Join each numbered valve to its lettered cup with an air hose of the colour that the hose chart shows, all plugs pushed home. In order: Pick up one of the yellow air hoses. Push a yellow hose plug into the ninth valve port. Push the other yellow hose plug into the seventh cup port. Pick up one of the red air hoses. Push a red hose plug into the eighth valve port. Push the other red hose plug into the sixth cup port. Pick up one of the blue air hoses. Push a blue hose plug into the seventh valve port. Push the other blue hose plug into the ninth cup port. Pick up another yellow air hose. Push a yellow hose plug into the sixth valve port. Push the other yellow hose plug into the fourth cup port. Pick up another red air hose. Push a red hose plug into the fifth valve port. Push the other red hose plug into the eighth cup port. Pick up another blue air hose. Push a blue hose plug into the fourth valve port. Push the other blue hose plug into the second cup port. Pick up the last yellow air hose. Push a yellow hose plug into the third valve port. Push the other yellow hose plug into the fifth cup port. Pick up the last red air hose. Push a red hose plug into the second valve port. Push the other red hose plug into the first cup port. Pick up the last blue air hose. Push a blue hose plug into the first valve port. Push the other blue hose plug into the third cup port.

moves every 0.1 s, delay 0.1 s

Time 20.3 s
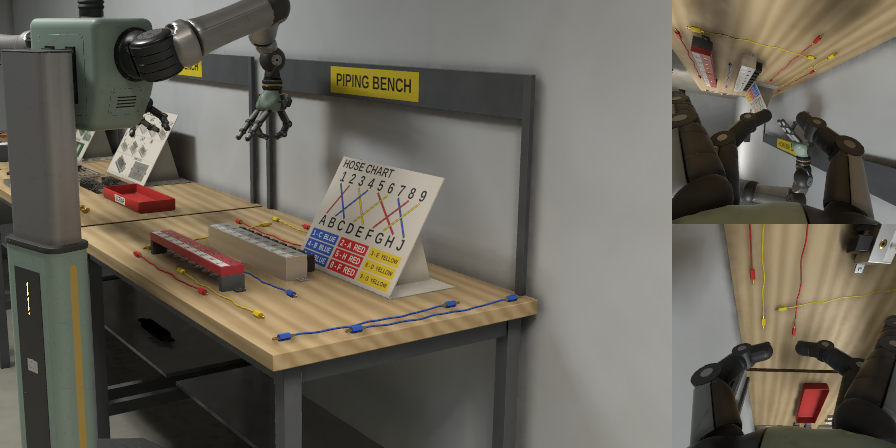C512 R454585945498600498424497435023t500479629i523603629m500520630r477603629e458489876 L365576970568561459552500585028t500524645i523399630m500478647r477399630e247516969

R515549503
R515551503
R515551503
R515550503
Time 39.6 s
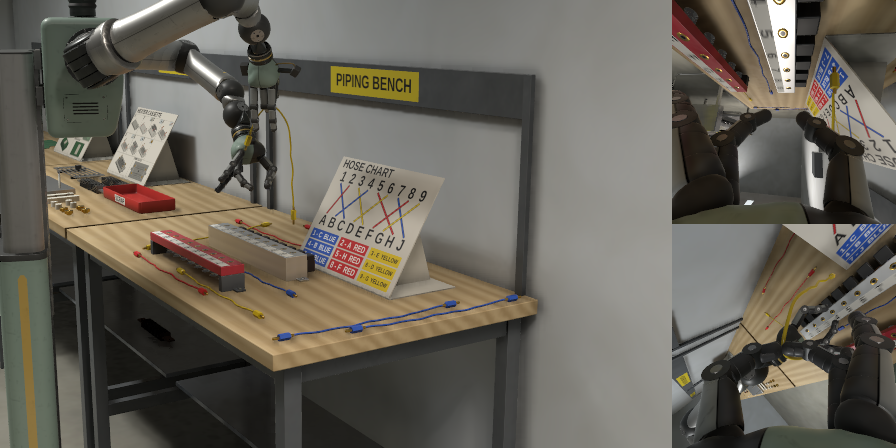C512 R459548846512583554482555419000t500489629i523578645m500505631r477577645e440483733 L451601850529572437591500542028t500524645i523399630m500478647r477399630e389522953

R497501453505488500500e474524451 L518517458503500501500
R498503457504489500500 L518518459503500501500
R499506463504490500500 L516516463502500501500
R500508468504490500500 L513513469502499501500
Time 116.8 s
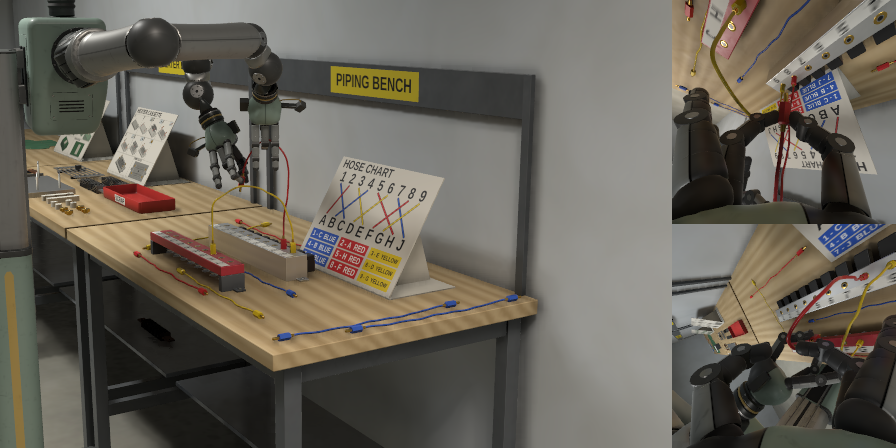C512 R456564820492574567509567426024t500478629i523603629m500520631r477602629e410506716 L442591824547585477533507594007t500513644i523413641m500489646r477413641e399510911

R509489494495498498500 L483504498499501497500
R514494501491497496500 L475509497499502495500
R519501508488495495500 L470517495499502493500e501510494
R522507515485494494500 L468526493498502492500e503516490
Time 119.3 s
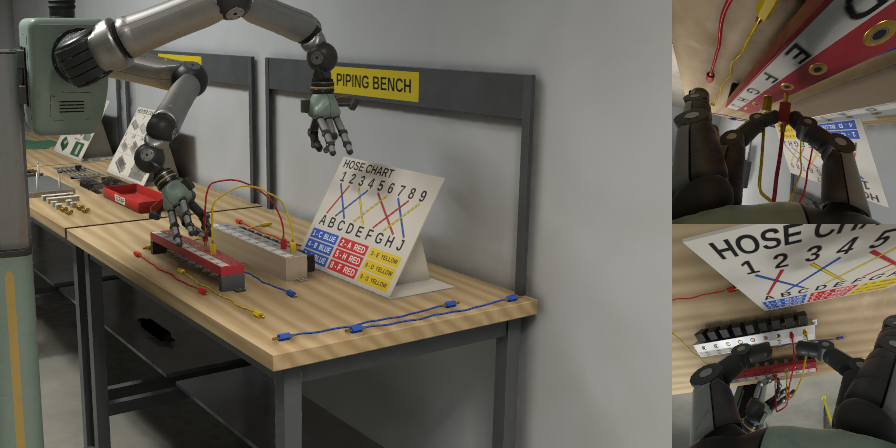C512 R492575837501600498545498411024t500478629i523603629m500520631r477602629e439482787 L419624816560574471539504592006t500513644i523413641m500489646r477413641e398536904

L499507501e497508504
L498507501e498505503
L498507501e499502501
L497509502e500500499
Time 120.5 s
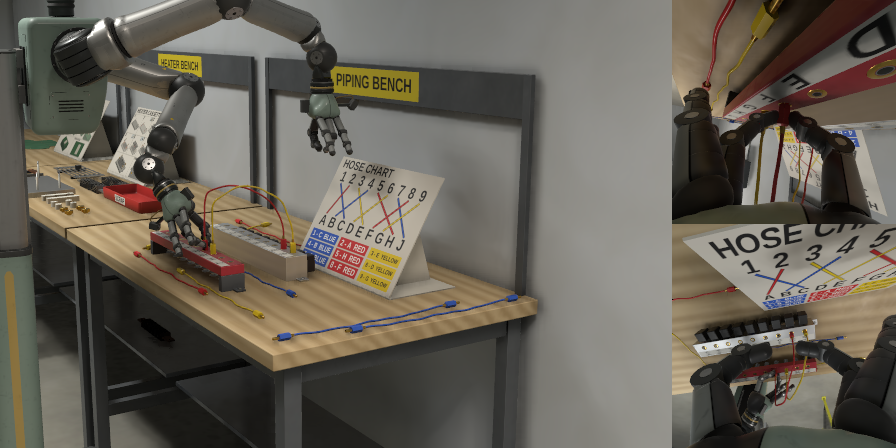C512 R492575837501600498545498411024t500478629i523603629m500520631r477602629e439483787 L419630817561574471538504592006t500512643i523413641m500489645r477413641e396543907

L499500501t500499500m500501500
Lt500499500
L499500500
hold
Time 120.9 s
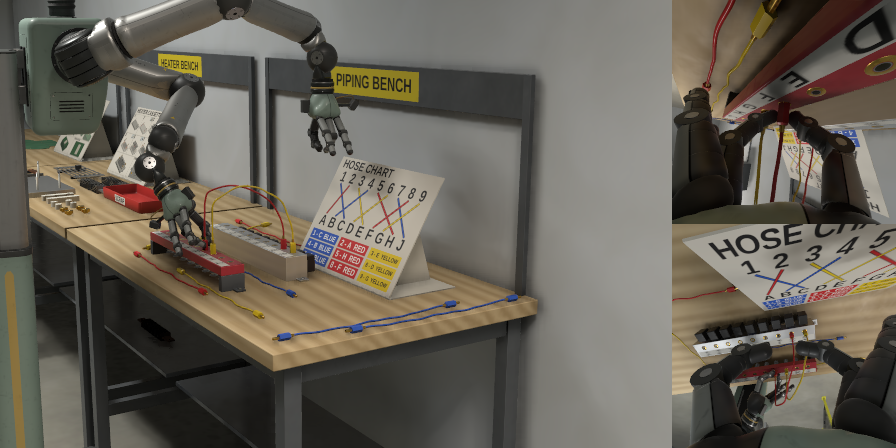C512 R492575837501600498545498411024t500478629i523603629m500520631r477602629e439483787 L419629817560574471539504592010t500514644i523413641m500486646r477413641e396543908

hold
Lt500500499m500502499
Lt500504499m500498499
Lt500510500i500493495m500492500r500493495
Lt500512500i500489492m500491500r500489492
Lt500507501i500488491r500488491
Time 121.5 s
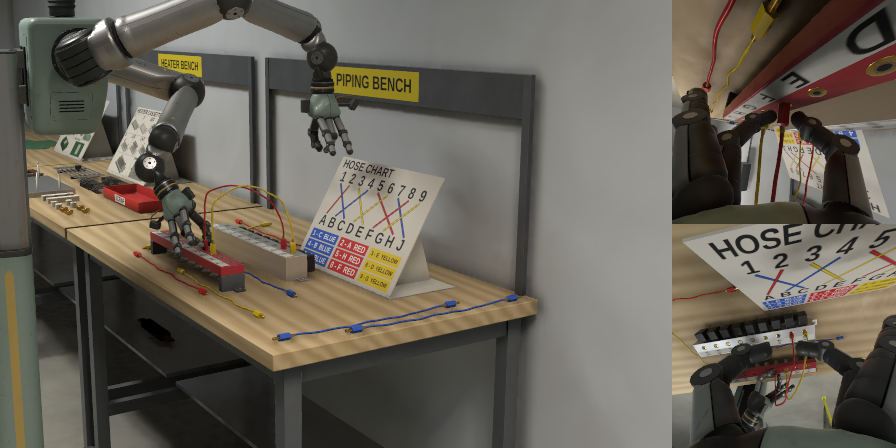C512 R492575837501600498545498411024t500478629i523603629m500520631r477602629e439482787 L419630817560574471539504592020t500519644i523410639m500482646r477410639e396543907

Li500492493m500497500r500492493
Lt500500501i500495495r500495495
Li500497497r500497497
L498499501i500498498r500498498
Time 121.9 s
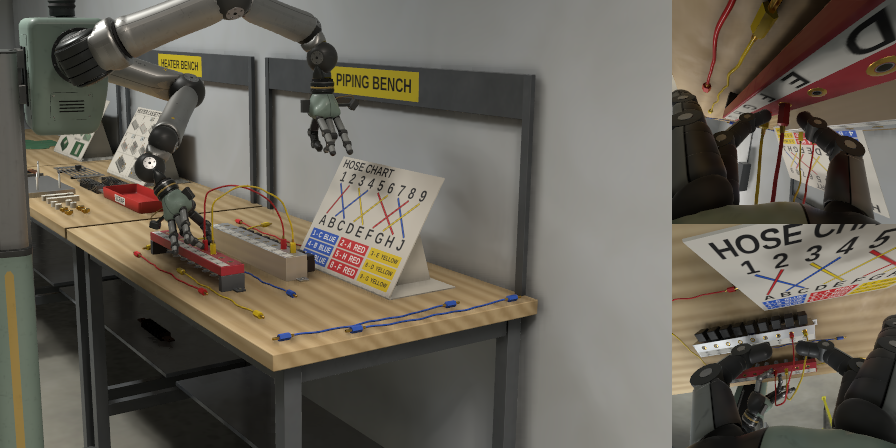C512 R492575837501600498545498411024t500478629i523603629m500520631r477602629e439482787 L419630817560574471539504592029t500524645i523402633m500478646r477402633e396543907

L496496502
L493492504
L488488509i500494495r500494495
L484486515
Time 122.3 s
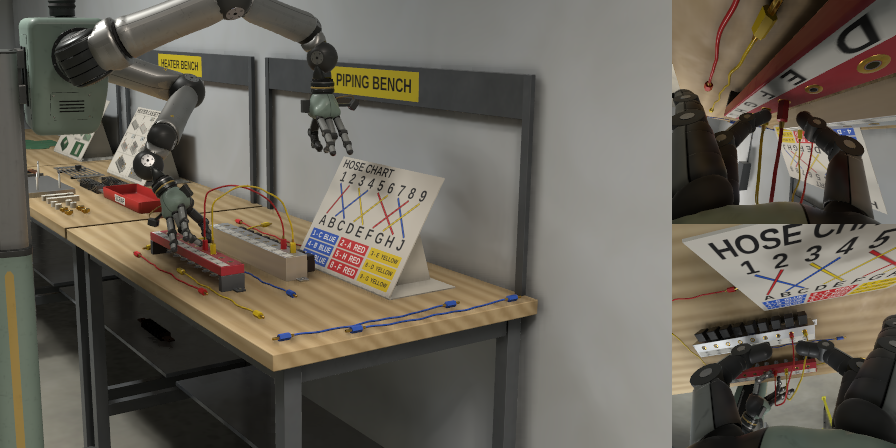C512 R492575837501600498545498411024t500478629i523603629m500520631r477602629e439482787 L417627818560574471539504592029t500524645i523403634m500478646r477403634e395543909

L482487526500500498500i500494494r500494494
L481490535499501498500i500498498r500498498e498478529
L482496541499501498500i500498498r500498498e502462527
L484500543500501497500i500498498r500498498e506451517
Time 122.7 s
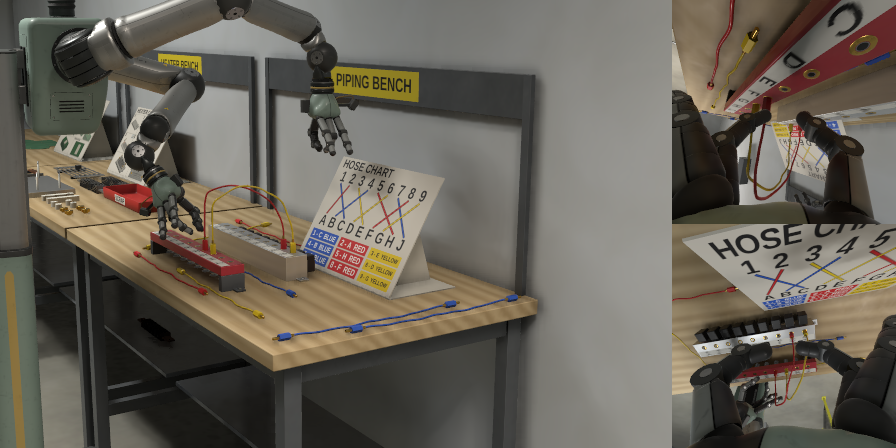C512 R492575837501600498545498411024t500478629i523603629m500520631r477602629e439482787 L410623830561573470540504592029t500524645i523400631m500478646r477400631e394540919

L487501537500501498500i500497497r500497497e508451505
L491501527500501499500i500497497r500497497e507460494
Re501503504 L492501520499501499500e501479501
L493500519499501499500e487511533
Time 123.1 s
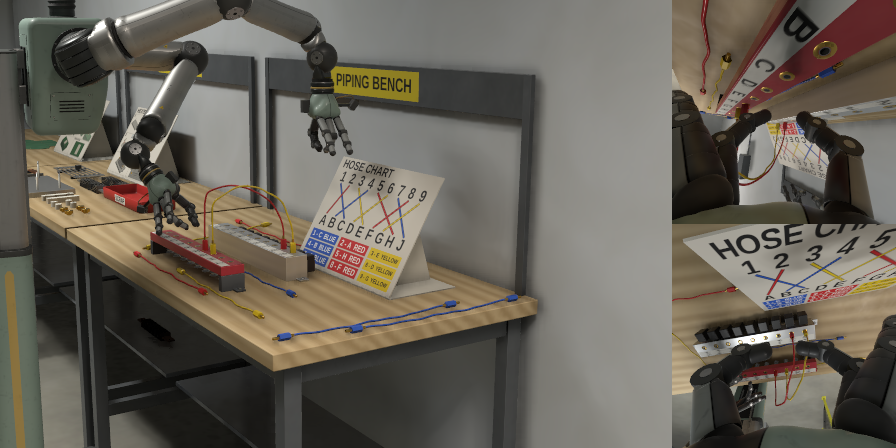C512 R492575837501600498545498411024t500478629i523603629m500520631r477602629e439483787 L405623845563571469541503591029t500524645i523400631m500478646r477400631e396520922

L494499522499501498500e468538562
L492499528e453548570
L491499534499501497500e447540562
L491499535499501496500e446528552
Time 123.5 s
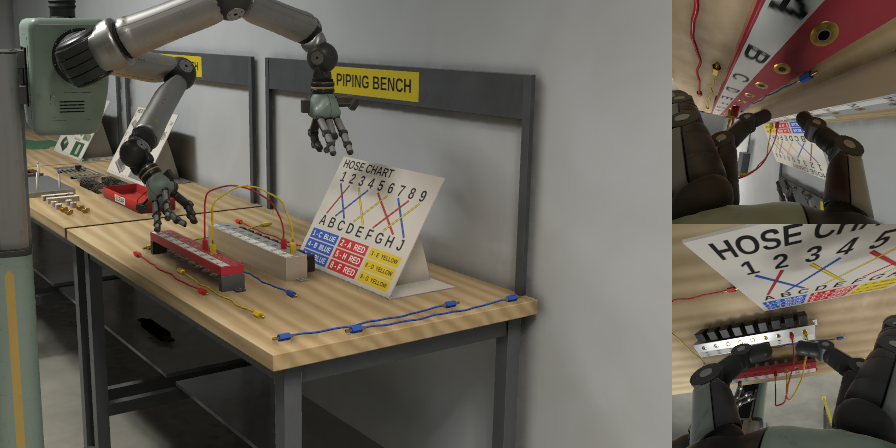C512 R492575837501600498545498411024t500478629i523603629m500520631r477602629e439483787 L402624856563571469542503591029t500524645i523400631m500478646r477400631e384533943

L491496539e441511551
L492493545500501497500e431498553
L495489550499501497500e424485550
L497485551499501498500e422476541
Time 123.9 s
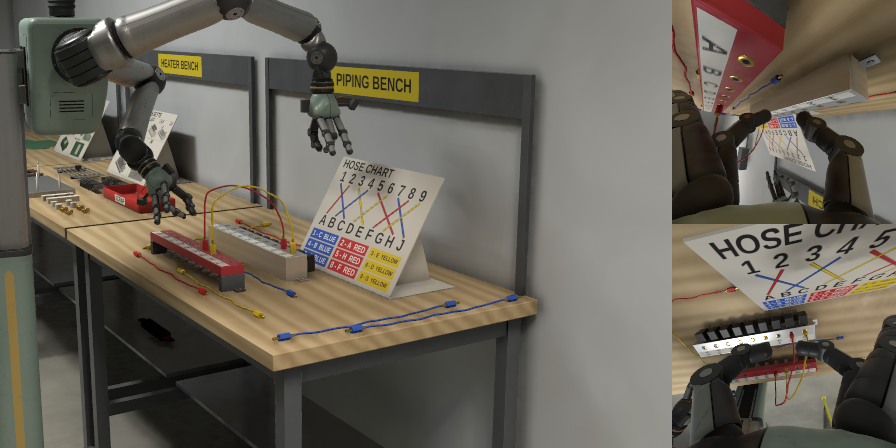C512 R492575837501600498545498411024t500478629i523603629m500520631r477602629e439483787 L399622874566568467543502590029t500524645i523400631m500478646r477400631e358539966

L498482551500501498500e420474531
L498481550e420476521
L499481549e425479511
L500481549500500499500e429484503
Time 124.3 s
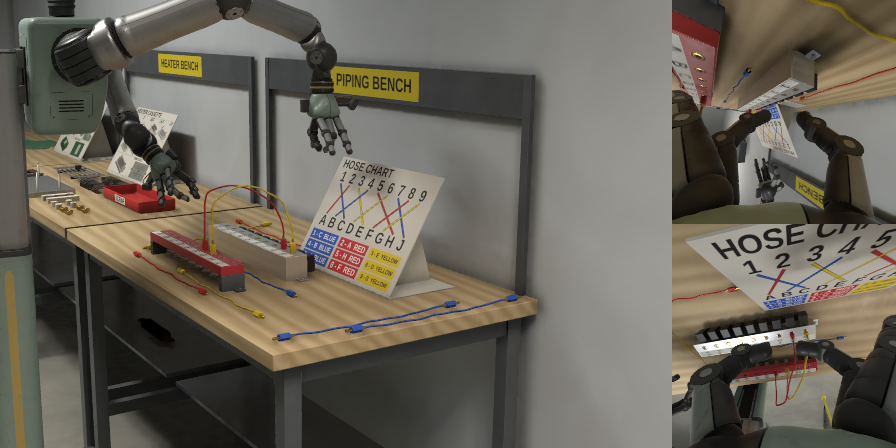C512 R492575837501600498545498411024t500478629i523603629m500520631r477602629e439483787 L398613899567566466544501590029t500524645i523400631m500478646r477400631e315527981

L500481550e438488496
L499482550500501499500
L500481551
L500480549
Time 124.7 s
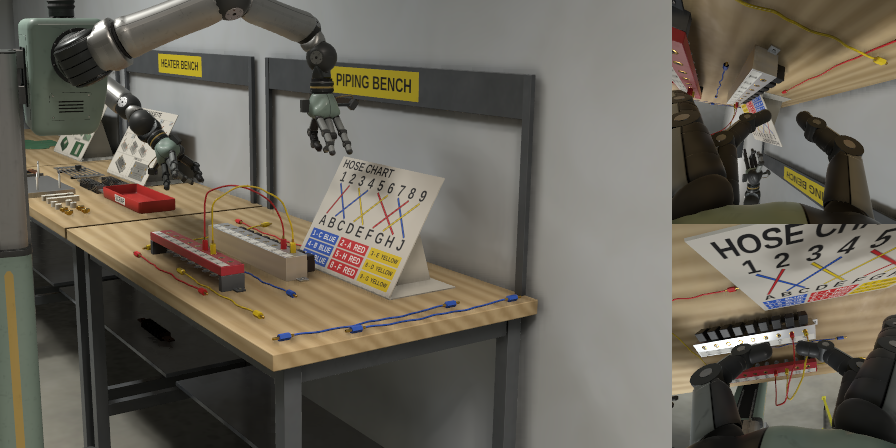C512 R492575837501600498545498411024t500478629i523603629m500520631r477602629e439483787 L398605918568565465545501589029t500524645i523400631m500478646r477400631e294523979

L500481548500500499500
L500481549
L500480549500501499500
L500480549
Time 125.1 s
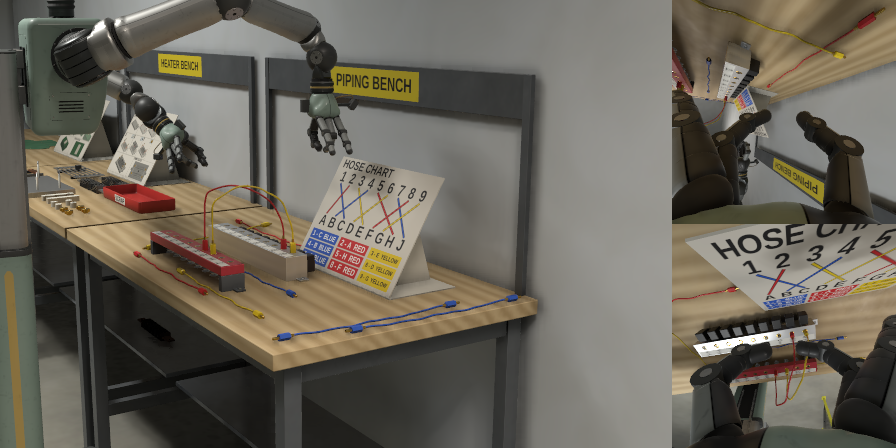C512 R492575837501600498545498411024t500478629i523603629m500520631r477602629e439483787 L398597941569564465545501589029t500524645i523400631m500478646r477400631e281520975

L500481548500500499500
L501480548500500499500
L500480548
L500480549500500499500
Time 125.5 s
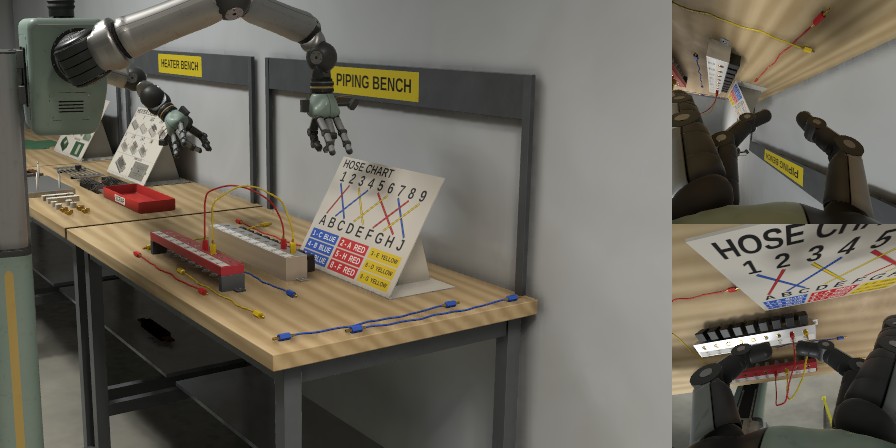C512 R492575837501600498545498411024t500478629i523603629m500520631r477602629e439483787 L398589962569563464546500589029t500524645i523400631m500478646r477400631e277519973

L499479548500500499500
L498479546500501499500
L497480542
L496482535
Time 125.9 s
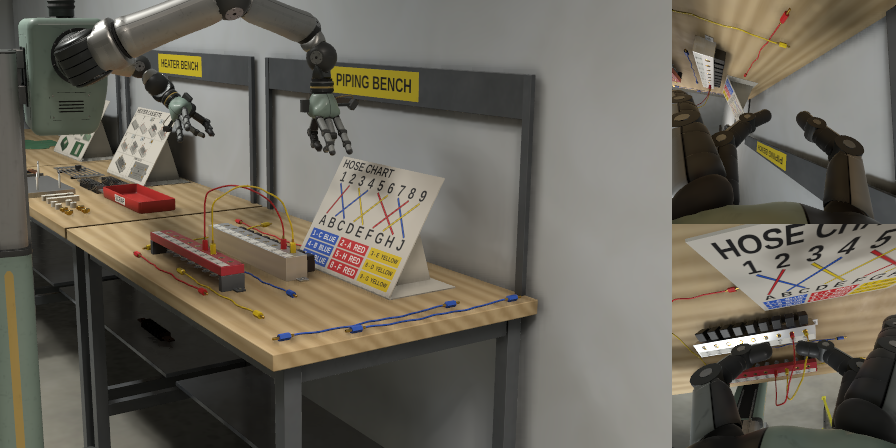C512 R492575837501600498545498411024t500478629i523603629m500520631r477602629e439483787 L398580984570561463547500588029t500524645i523400631m500478646r477400631e279518974

L497486525
L498491515
L499495506
L499498500
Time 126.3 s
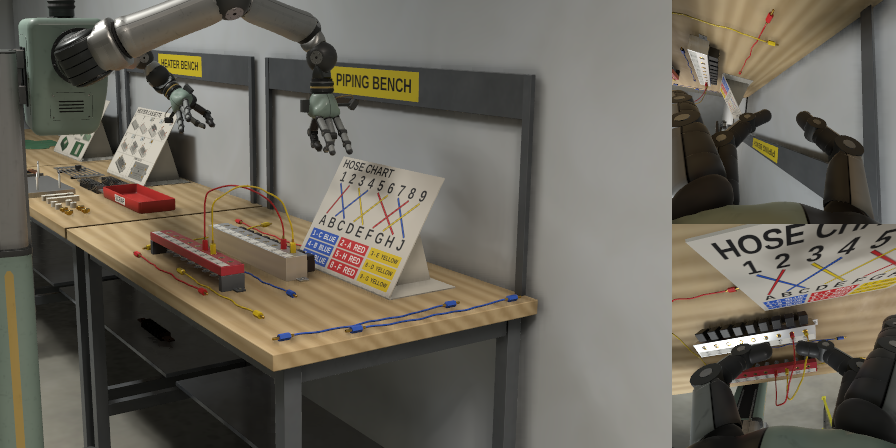C512 R492575837501600498545498411024t500478629i523603629m500520631r477602629e439483787 L397576994570562463547500588029t500524645i523400631m500478646r477400631e283517976

hold
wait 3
L500499497
hold
hold
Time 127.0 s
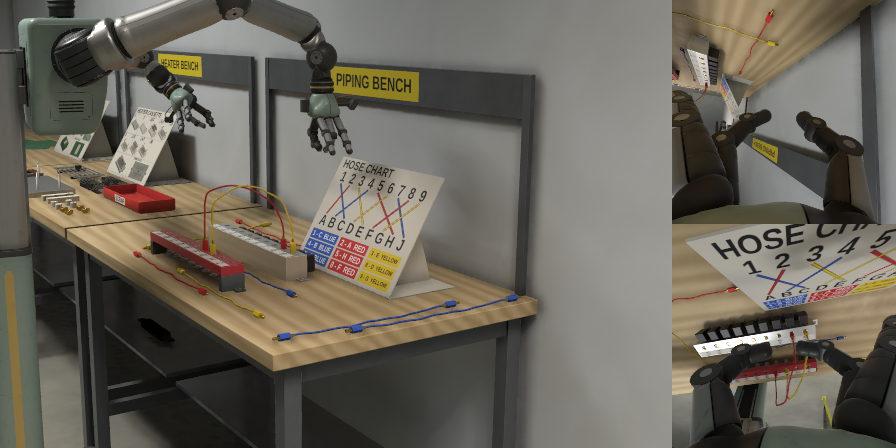C512 R492575837501600498545498411024t500478629i523603629m500520631r477602629e439483787 L397576994570562463547500588029t500524645i523400631m500478646r477400631e283517976

hold
B500499500
B499495500
B499488501
L500498496 B498480502
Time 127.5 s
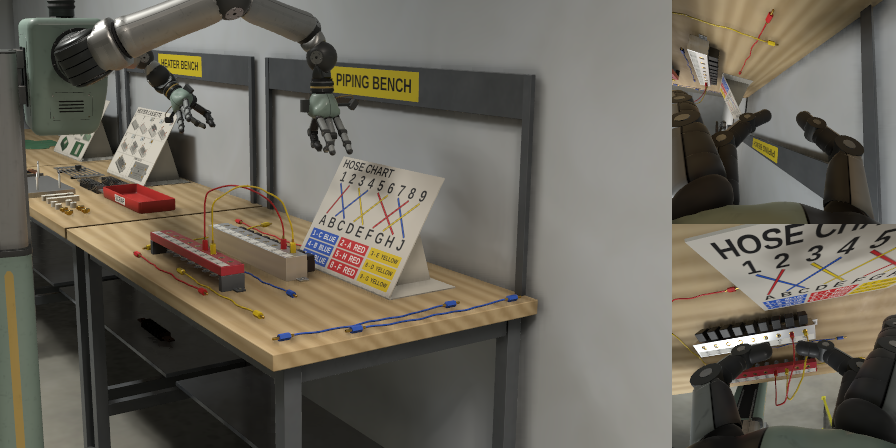C512 R492575837501600498545498411024t500478629i523603629m500520631r477602629e439483786 L397576994570562463547500588029t500524645i523400631m500478646r477400631e283517975

B497472503
B496465503
B496459504
B495453505
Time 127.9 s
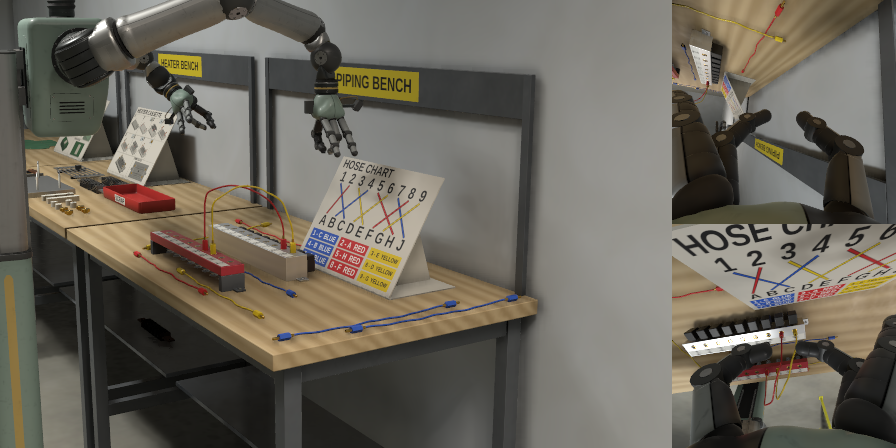C512 R495575827501600498545498411024t500478629i523603629m500520631r477602629e443483776 L399576983570562464546500589029t500524645i523400631m500478646r477400631e285517964

B495447505
B494442505
B494438506
B494435507
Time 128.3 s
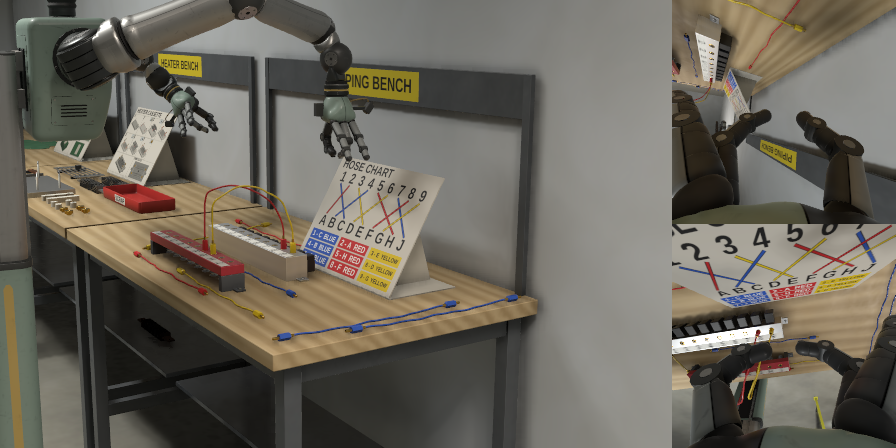C512 R502575808501600498547498412024t500478629i523603629m500520631r477602629e450483756 L403576963570562465545500589029t500524645i523400631m500478646r477400631e290517941

B493431507
B493430507
B493430506
B493429506
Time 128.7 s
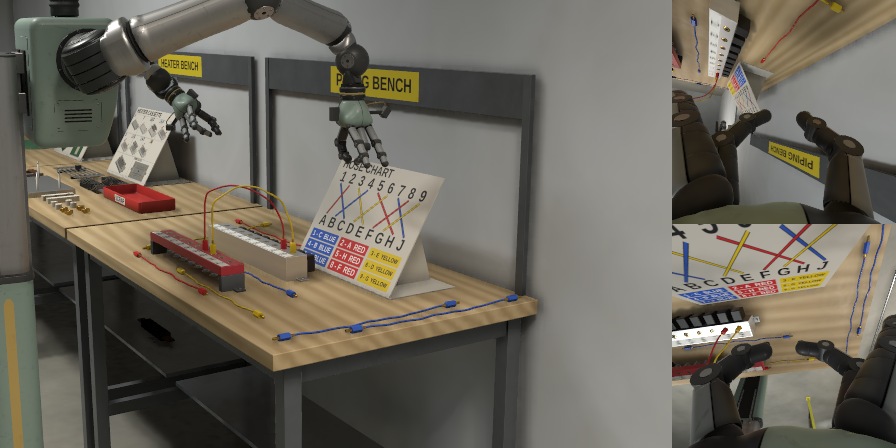C512 R512575780501600498549498413024t500478629i523603629m500520631r477602629e463483724 L410575932571562466543500590029t500524645i523400631m500478646r477400631e299517905

B493430507
B493431507
B494434506
B494437506
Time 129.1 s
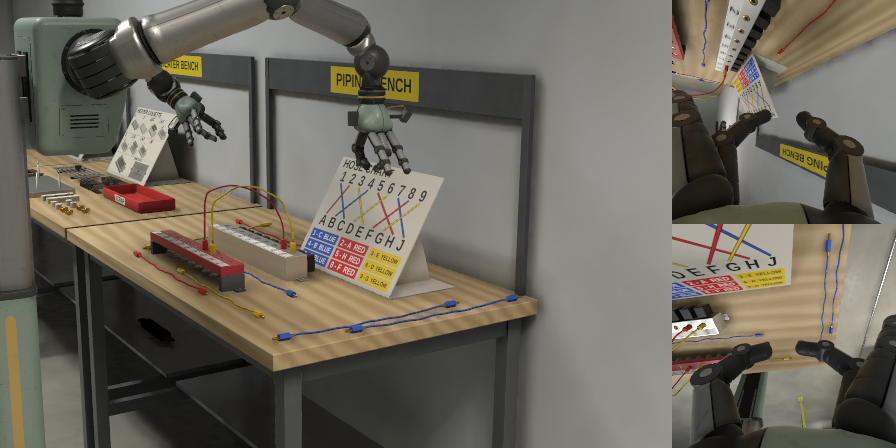C512 R521575758501600498550498414024t500478629i523603629m500520631r477602629e472483704 L416576908572562468541500591029t500524645i523400631m500478646r477400631e304517882

B494441506
B494446505
B495452504
B496458504
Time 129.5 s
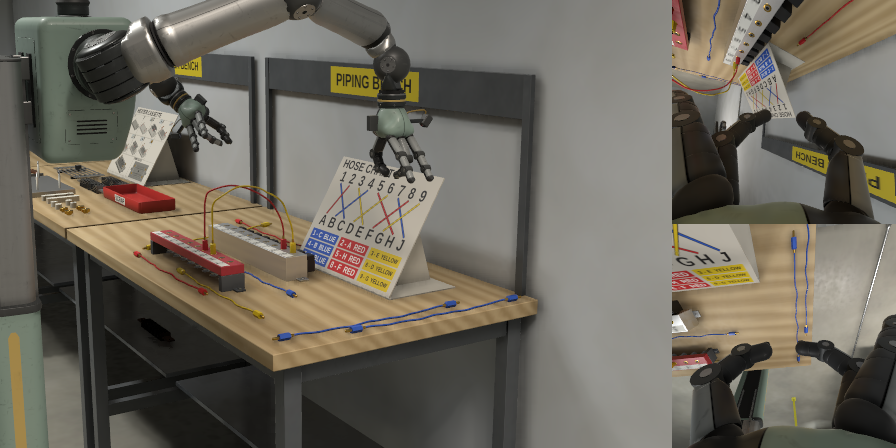C512 R530575735501600498552498415024t500478629i523603629m500520631r477602629e482483682 L423575884572562469539500592029t500524645i523400631m500478646r477400631e311517857

B497464504
B497471503
B497477502
B498485501
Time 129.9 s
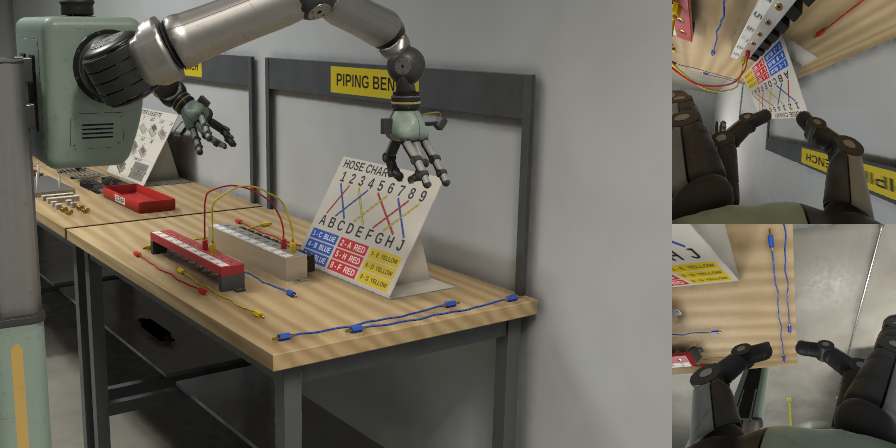C512 R536575722501600498553498415024t500478629i523603629m500520631r477602629e488483668 L427575869573562470538500592029t500524645i523400631m500478646r477400631e315517841

B500493501
hold
hold
hold
